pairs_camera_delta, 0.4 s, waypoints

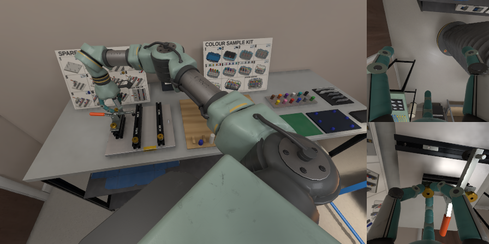R -310 -59 647, 0 66 75, -23 73 -64, 17, tips 0 -16 145, 16 4 146, -13 12 146. L -436 221 107, 0 66 75, 73 -51 45, 142, tips 0 82 147, 71 -41 147, -71 -41 147. Base. Head -43 49. Camera 550, 0 -66 -75

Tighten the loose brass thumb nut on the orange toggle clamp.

R: position x=-1 y=-1 z=-2 rotation rx=+0.0 ry=+2.1 rz=+2.3 grip=-17 thumb thumb_x=+0 thumb_y=+11 thumb_z=-6 index index_x=-19 index_y=-5 index_z=-11 middle middle_x=+14 middle_y=-13 middle_z=-10 | L: position x=+0 y=+0 z=+0 | base forward=+0 left=+0 turn_left=+0.0
